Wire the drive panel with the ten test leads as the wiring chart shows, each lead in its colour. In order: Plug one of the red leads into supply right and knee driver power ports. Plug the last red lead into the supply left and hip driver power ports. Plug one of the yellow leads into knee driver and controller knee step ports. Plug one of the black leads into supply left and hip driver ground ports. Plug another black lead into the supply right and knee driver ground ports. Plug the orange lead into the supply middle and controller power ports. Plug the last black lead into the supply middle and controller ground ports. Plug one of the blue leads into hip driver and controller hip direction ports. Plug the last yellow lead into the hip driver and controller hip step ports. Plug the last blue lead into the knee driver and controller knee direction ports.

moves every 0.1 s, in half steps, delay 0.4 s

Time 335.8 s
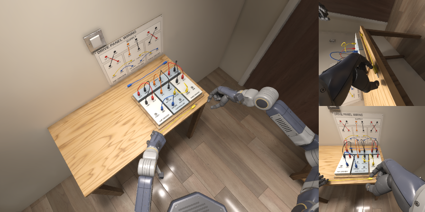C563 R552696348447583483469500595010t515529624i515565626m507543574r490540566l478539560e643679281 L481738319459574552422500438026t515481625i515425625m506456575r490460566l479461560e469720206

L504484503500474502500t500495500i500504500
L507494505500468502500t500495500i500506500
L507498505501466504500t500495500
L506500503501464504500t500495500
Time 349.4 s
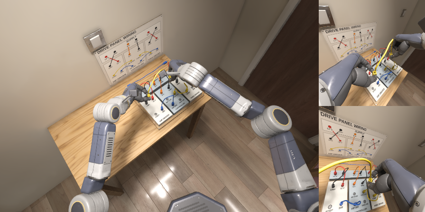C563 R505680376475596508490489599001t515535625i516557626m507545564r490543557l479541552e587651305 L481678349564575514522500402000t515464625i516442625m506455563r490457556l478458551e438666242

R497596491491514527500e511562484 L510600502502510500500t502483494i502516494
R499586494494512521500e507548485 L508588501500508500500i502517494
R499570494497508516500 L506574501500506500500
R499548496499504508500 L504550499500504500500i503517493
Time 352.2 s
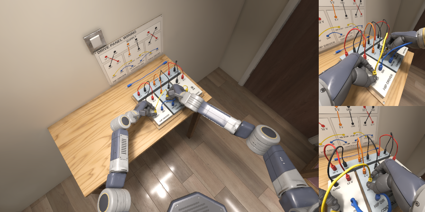C563 R502724375445583508512498599001t515535625i516557626m507545563r490543556l478542551e592681299 L484725352564577505506501400001t515464625i516441626m506455563r490457556l478459551e452687245

R500506498m500501499 L500504498l500499499
R502512498i509459473r500500499 L502510498t502478491i497522489
R503520496 L502516498t504474489i496525487
R505528497 L502524498t506470486i498529484
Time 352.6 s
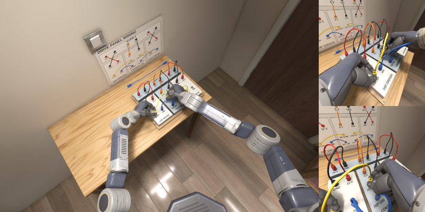C563 R502724375445583508512499599000t515537624i517557626m506544564r490543557l479541552e592681299 L484725352564577504506501400000t515463624i520442626m506455563r490457557l478459552e452687245

R505536497 L502532498t509467483i503533481
R507538495 L501536494t510463480i507536478
R507540495 L501536494t508459476i509539475
R507540495 L503528494t504461477i509540474
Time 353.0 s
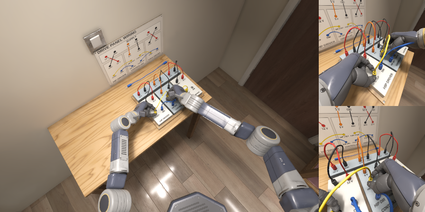C563 R502726375444583508512498599000t514537624i516557626m507545563r490543556l478542551e592681298 L484726352564577505506501400000t513462624i518443625m506455563r490457556l478458551e452687245

Lt500461478
Lt499462478
hold
hold
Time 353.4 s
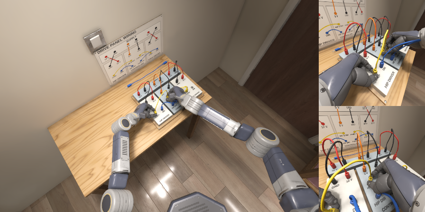C563 R502728375444582509511497599000t516539623i516558626m507545563r490543556l478542551e592683297 L484729352564577506507502400000t522461624i516442625m506455562r490457556l478458551e454689245

Lt498463478
hold
hold
hold
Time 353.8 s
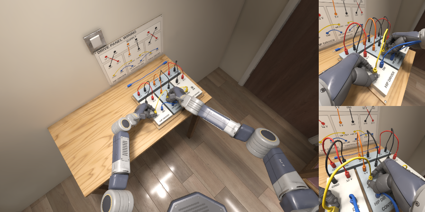C563 R503728374444582509511497599000t517540623i516560626m507545563r490543556l478542551e592684297 L484730352564577507507503400000t522460624i516442625m506455563r490457556l478458551e454689245

L503510496
L502500498t498474487i506531484e493488505
L502496500t499491497i502512496
Lt500501500i500500499
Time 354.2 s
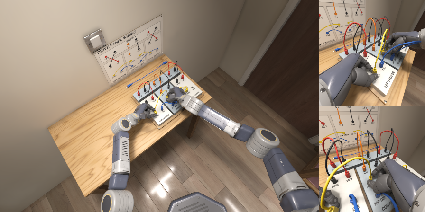C563 R503728374444582509511497599000t517540623i516560626m507545563r490543556l478542551e592684297 L484730352564576507507503400000t520460624i516442625m506455563r490457556l478458551e454689245

L500498498t501501500i500498500
Lt501502500i500498500
Lt501503500i500497500
hold
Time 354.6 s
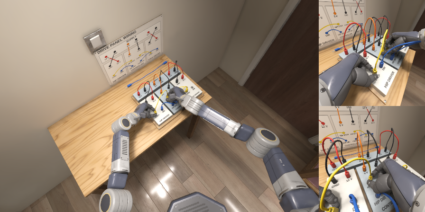C563 R503728375444582509511497599000t517540623i516560626m507545563r490543556l478542551e592684297 L484729352563577505506502400000t520461624i516441625m506455562r490457556l478458551e453688246

hold
Lt498504500i500501500m500501503r500502502l500501502
Lt496504500m500501504r500501503l500501503
Lt496503500m500501508r500502507l501502506
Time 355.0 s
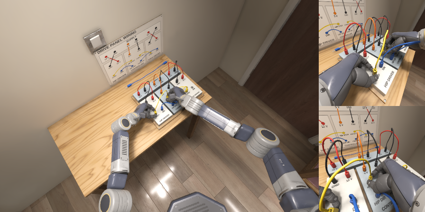C563 R503728374444582509511497599000t517540623i516560626m507545563r490543556l478542551e592684297 L484729351564577505506501400003t521464624i515437626m506455562r490457556l478458551e453688245

L502496500498498502500t497502500r500500505l501501503
L504490501497494506500t498501500m500500504r500501503l501502504
L506486503497488508500m500500502r500500502l501501503
L506482503497486508500t499497500i500504500m500500504r500501504l500501504
L506482503497486508500t499496500i500505500
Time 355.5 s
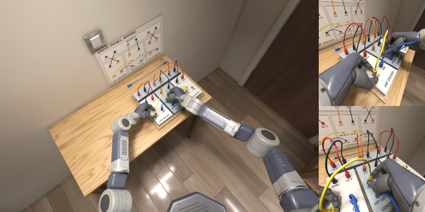C563 R503728374444582509511497599000t517540623i516560626m507545563r490543556l478542551e592684297 L484729351564577505506501400007t518469624i516436625m506456567r490458559l478459554e453688245

L506484503497488508500i500505500l500500501
L504492501497492506500t500496500i501506500
Li500501500
Lt500501500i500502499
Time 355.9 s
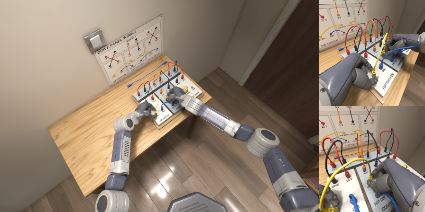C563 R503728374444582509511497599000t517540623i516560626m507545563r490543556l478542551e592684297 L484726352559580507514499401007t516469624i516437625m506457572r490459564l479461558e450686244

L502500500t500495498i501508497m500500499r500500499l500500499
Lt501488496i503515495m500500497r500500497l501500497
Lt501483494i503518493
Lm500500497r500500497
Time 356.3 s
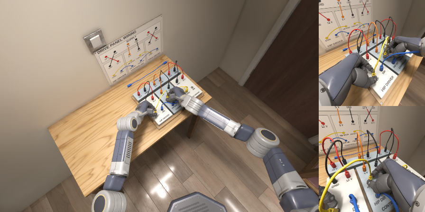C563 R503728374444582509511497599000t517540623i516560626m507545563r490543556l478542551e592684297 L485724352556582510520498402002t515466624i516441626m506457574r490460566l479461560e448684244

Lm500500497r500500497l501500497
Lt502485495m500500497
Lm500500497r500500497
Lm500500497r500500497l500500498
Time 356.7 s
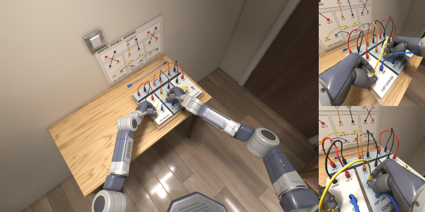C563 R503728375444582509511497599000t517540623i516560626m507545563r490543556l478542551e592684297 L485724352556582510520498402000t515465624i516443626m506456573r490460564l479461558e448684244

hold
L500502502m500500497r500499497l500499498
hold
Lm500500497r499499498l500499499
hold
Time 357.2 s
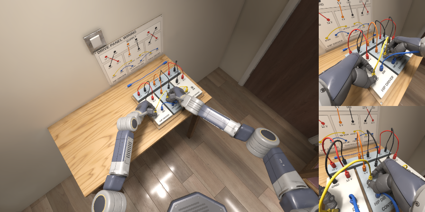C563 R503728375444582509511497599000t517540623i516560626m507545563r490543556l478542551e592684297 L485724352556582510520498402000t515464624i516443625m507456568r491460560l480461554e448684244

hold
Lt503474489i505527488m500499500r500498500l500499500
L502502502t506462479i509538477
Lt506461477i509539475m500499499r500498499l500499499
Lt506460477i509540474
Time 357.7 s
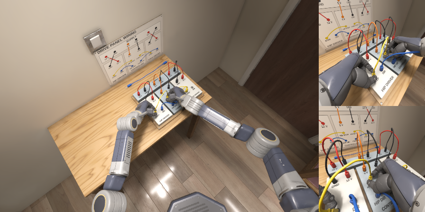C563 R503728374444582509511497599000t517540623i516560626m507545563r490543556l478542551e592684297 L485724352556582510520498402000t515464624i516443625m507456564r490459557l479460552e449684244

L500506502
L500510502
L500518500
L501528496
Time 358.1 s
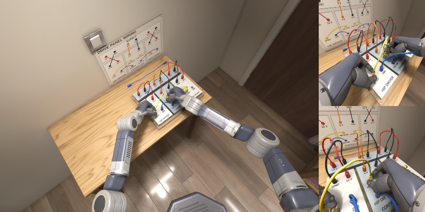C563 R503728374444582509511497599000t517540623i516560626m507545563r490543556l478542551e592684297 L485724352556582510520498402000t515463623i516443625m507455563r490457557l478459551e449684244

L501536494
L501542494
L501538494
L501542494
